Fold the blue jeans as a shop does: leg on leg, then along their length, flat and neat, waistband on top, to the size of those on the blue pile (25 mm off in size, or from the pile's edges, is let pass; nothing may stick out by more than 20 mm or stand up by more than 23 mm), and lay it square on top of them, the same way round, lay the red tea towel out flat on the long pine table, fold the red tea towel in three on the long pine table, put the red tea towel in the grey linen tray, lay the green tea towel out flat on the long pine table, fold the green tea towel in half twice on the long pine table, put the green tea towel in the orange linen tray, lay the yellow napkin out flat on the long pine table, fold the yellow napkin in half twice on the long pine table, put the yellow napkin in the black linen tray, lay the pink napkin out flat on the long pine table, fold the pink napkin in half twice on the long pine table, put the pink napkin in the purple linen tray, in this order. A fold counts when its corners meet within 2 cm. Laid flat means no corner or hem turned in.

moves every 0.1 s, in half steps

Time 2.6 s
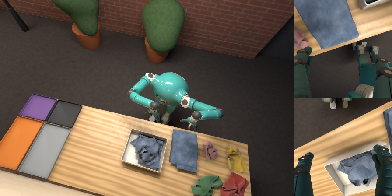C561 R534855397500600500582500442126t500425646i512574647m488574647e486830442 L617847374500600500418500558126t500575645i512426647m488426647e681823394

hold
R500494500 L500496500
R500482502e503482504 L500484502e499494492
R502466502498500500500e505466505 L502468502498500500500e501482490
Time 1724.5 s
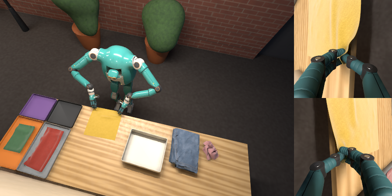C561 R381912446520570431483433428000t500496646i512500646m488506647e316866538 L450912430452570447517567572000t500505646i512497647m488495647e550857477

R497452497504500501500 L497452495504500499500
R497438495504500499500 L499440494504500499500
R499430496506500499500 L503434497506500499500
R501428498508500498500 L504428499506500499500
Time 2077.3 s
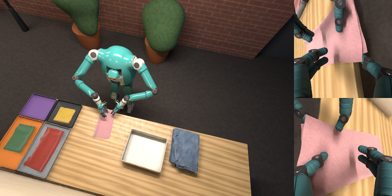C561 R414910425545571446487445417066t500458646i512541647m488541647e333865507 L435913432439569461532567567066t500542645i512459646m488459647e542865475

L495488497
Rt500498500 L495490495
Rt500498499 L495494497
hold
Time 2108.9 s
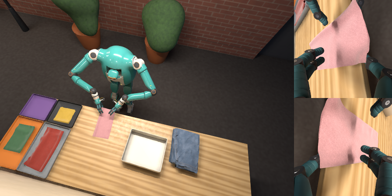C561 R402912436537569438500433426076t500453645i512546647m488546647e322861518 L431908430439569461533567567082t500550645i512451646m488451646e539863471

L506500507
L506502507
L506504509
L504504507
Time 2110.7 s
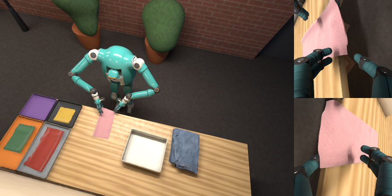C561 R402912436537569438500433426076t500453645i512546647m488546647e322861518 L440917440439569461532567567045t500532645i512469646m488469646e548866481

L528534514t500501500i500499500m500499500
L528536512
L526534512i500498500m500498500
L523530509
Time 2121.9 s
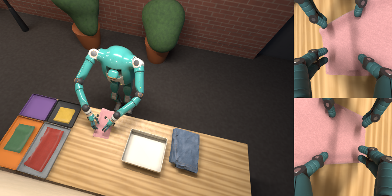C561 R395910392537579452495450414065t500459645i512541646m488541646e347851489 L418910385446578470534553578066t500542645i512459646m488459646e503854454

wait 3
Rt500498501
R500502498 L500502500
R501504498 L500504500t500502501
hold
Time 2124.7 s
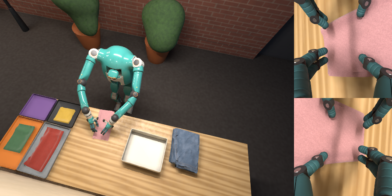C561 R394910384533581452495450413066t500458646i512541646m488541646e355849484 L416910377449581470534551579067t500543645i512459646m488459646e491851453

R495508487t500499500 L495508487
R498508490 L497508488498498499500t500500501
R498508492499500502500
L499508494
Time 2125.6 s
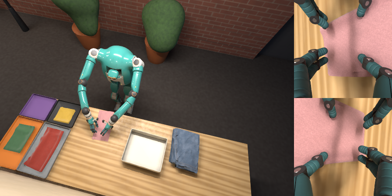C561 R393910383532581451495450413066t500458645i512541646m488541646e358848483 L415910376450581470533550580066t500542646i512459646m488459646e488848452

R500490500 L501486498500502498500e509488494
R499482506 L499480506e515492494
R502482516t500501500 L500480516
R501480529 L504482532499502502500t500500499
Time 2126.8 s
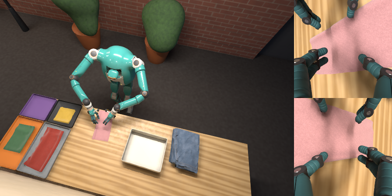C561 R394905406535580451495450414066t500458646i512541646m488541646e333848496 L420905404448580469534552578067t500543645i512459646m488459646e517846453

R504508544501498496500 L512504559500502502500
R503512538 L508508550
R504514532500498498500 L503516538
R506516523 L504518526500500502500
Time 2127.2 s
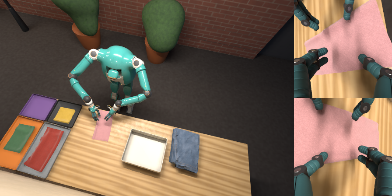C561 R395907414537579451495450414066t500458646i512541646m488541646e328849501 L421906415447579469534553578067t500543645i512459646m488459646e522848456

R506516515 L504518518
R502510508 L502510508
hold
hold
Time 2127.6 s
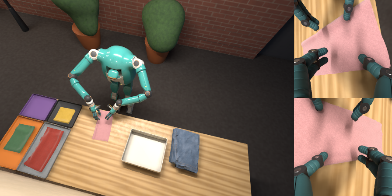C561 R396909417538579451495450414066t500458646i512541646m488541646e328850503 L422909417446579469534553578067t500543645i512459646m488459646e524850457

R500502500 L500502500
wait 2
L500502500
R502502500
L500502502
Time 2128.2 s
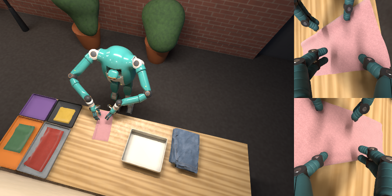C561 R396909417538579452495450414066t500458646i512541646m488541646e328851502 L422909417446579470534553578067t500543645i512459646m488459646e524850457

R500502500
hold
hold
L500502500
R500504500 L500504500
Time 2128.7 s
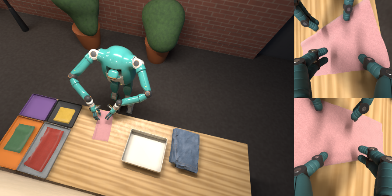C561 R396909416538579452495450414066t500458646i512541646m488541646e328851502 L422909417446579470534553578067t500543645i512459646m488459646e524850457

R502504500 L498506500
R502506501 L498506500
R502504501 L498504500
R502506501 L500504500
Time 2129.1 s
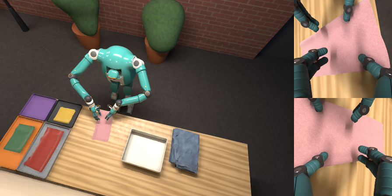C561 R396910417538579452495450414065t500458646i512541646m488541646e328851503 L421910417446579470534553578066t500542645i512459646m488459646e523851457

L500506500t500500501
Rt500499500
hold
Rt500498500
Rt500497500
Lt500503501
L500504498
R502504501t500496500 L500504500t500504500
R503504505 L500504502t500504500
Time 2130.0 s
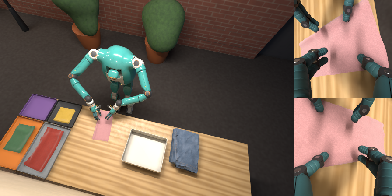C561 R396910417538579452495450414064t500460645i512541646m488541646e328851502 L422910418446579470534553578064t500540646i512459646m488459646e523851457

R502504508 L503502503
R502502510t500495500 L503502503t500505500
R503502512t500494501 L503504503t500506500
R503504512 L503504505
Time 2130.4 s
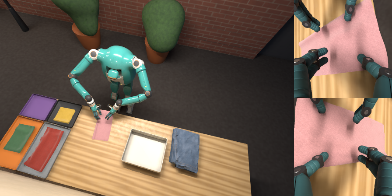C561 R397910419538579452495450414064t500459645i512541646m488541646e327852503 L422910418446579470534553578064t500540645i512459646m488459646e524851457

R502504510 L503504505t500506501
R503504512t500494500 L503504505t500506501
R503504512t500494500 L503506505
R503506512 L506506507t500507500
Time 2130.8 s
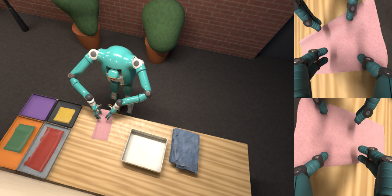C561 R398910421538579452495450414065t500459645i512541646m488541646e327852504 L422910419446578469534553578064t500540646i512459646m488459646e525851457

R503504512 L506506507
R502504510 L503506505
R502504508t500494500 L503506503t500508500
R501504506502498500500 L503506503
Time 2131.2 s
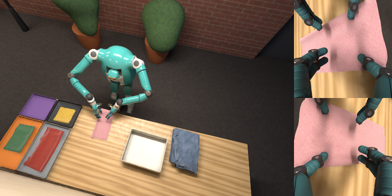C561 R398910422538579452495450414065t500459645i512541646m488541646e326852505 L423910420446578470534553578065t500541645i512459646m488459646e525851458

L503506503
Rt500494501
hold
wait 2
R501506504t500494500
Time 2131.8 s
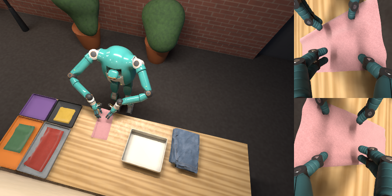C561 R398910423538579453495450413066t500458646i512541646m488541646e326852505 L423910420446578470534553578066t500542645i512459646m488459646e526851458

R501506506 L503506503
R501504506 L503506505
R501504506498502500500 Lt500508500
R501504506 L501506504
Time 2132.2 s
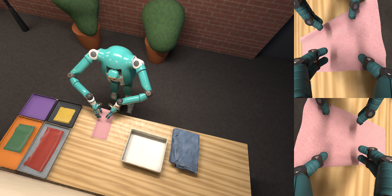C561 R398910424538579452495450414066t500458646i512541646m488541646e326852505 L423910421446578470534553578066t500542645i512459646m488459646e526851458

hold
hold
hold
R500496500 L503498503501500498500
R500486502502500500500 L503490503t500507501
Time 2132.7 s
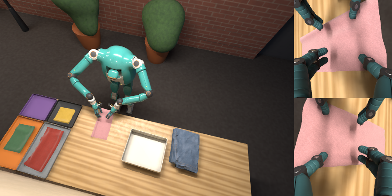C561 R399910424538579452495450414067t500456646i512541646m488541646e325852506 L423910421447579470534553578069t500544645i512459646m488459646e526851458

R502478508498498500500t500496500 L504480509498500500500
R502474516496498501500t500503500 L504474518497500503500t500498500
R506480534494498501500t500505500 L507480529495502503500t500494499
R509484547492498502500 L509488539495502503500t500493499
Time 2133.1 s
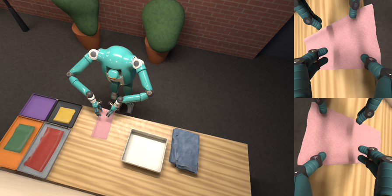C561 R399905428538578450496448415069t500455646i512541646m488541646e323850508 L424905425445578468534555576071t500547646i512459646m488459646e529850458

R509494553490498502500 L513496544493502504500
R509500553488500501500 L511502545491504504500t500498500
R510504549488498501500 L510508541491504504500
R508506543488498503500 L509510537491504504500
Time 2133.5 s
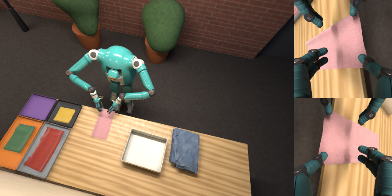C561 R401904439538574444498440420066t500457646i512541646m488541646e319853515 L427905434442574465534561572066t500542645i512459646m488459646e534853463

R507518537488498503500 L508520535493502504500
R505528532490498500500 L507530531493502504500
R501530522492498500500 L503530522495502503500
R499526513 L503524512496502501500
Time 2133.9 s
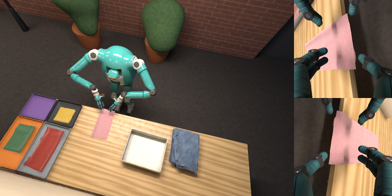C561 R402908446538570439500434425066t500457646i512541646m488541646e318859522 L428910440440570462533565568066t500542645i512459646m488459646e537859468

R499516506498500500500 L501516506
hold
hold
R500502500
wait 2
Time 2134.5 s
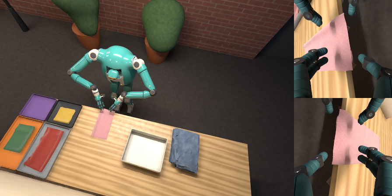C561 R402910446537569438500434425066t500457646i512541646m488541646e318861523 L428912441440570461534566567066t500542645i512459646m488459646e537861468

L500500498
L500498498
hold
hold
hold
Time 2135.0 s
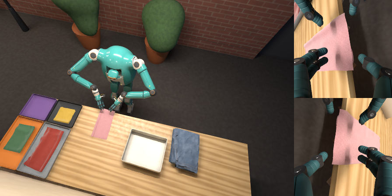C561 R402910446537569438500434425066t500457646i512541646m488541646e318861523 L428911441440570461534566567066t500542645i512459646m488459646e537860468

R503514495 L501514496
R504528489 L502526491
R501534485 L499532488
R498532484 L497530486
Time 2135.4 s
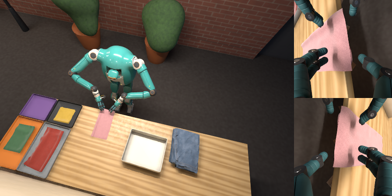C561 R402915444537569438500434425066t500457646i512541646m488541646e320863523 L428916439440570461534566567066t500542645i512459646m488459646e537862469

R496530482 L496528484
R493524479 L495524481
R494512475 L496514476
R494504477 L496506476
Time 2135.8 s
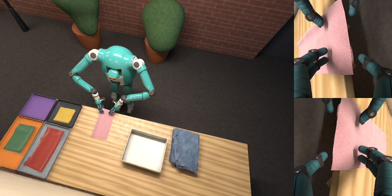C561 R401920440537569438500434425066t500457646i512541646m488541646e322864521 L427920435440570462534566567066t500542645i512459646m488459646e535863468

R495498481 L495500481
R497496486 L495496487
R499494494 L498492492
R500490500 L499488496
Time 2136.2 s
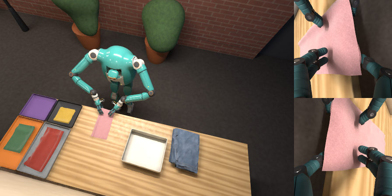C561 R401919437537569438500434425066t500457646i512541646m488541646e322863519 L426920432440570462534566567066t500542645i512459646m488459646e533862467

R500486502 L500486502
R501484504 L501486504
R501482504 L501484504
R502480501 L501482504
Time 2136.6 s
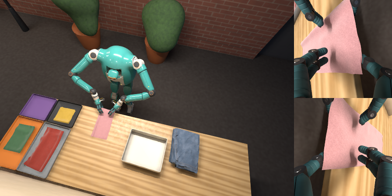C561 R401916437537569438500434425066t500457646i512541646m488541646e321862519 L427916432440570462534566567066t500542645i512459646m488459646e534860466

R500482500 L500484502
R498484499 L498486500
L498490500
R500498500
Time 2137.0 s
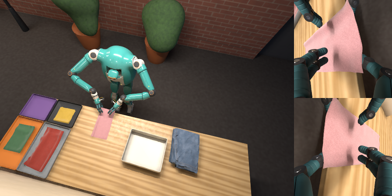C561 R401913437537569438500434425066t500457646i512541646m488541646e320860518 L426913432440570461534566567066t500542645i512459646m488459646e534859466

hold
hold
R501502504t500508500i500492500m500492500 L500496498499500502500t500492500i500509500m500508500
R500504508t500512500i500488500m500488500 L501492498t500488500i500512500m500512500
R500504510t500512500i500488500m500488500 L502492501t500488500i500512500m500512500
